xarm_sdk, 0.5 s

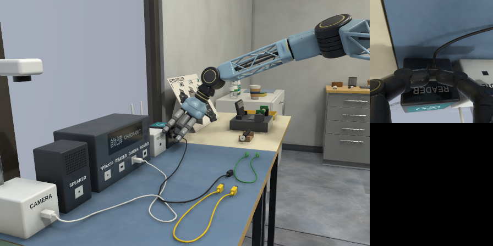R 774 -618 52, 53 4 -84, 15 98 13, 8, tips 0 -16 157, 30 124 157, 0 16 162, -30 126 155. Camera 603 678 382, 11 -97 -21, -99 -11 -1
arm.set_servo_cartesian([773.9, -617.7, 51.5, 170.9, 31.2, 166.7])
arm.set_gripper_position(47)
arm.move_thumb(0.0, -15.5, 156.7)
arm.move_index(30.3, 123.8, 157.4)
arm.move_middle(0.0, 16.2, 162.5)
arm.move_ring(-30.3, 126.2, 155.4)

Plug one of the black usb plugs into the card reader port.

arm.set_servo_cartesian([775.7, -617.7, 50.0, 170.9, 31.3, 166.7])
arm.set_gripper_position(54)
arm.move_thumb(0.0, -15.7, 156.0)
arm.move_index(30.3, 122.9, 157.3)
arm.move_middle(0.0, 17.2, 162.6)
arm.move_ring(-30.3, 126.7, 155.7)
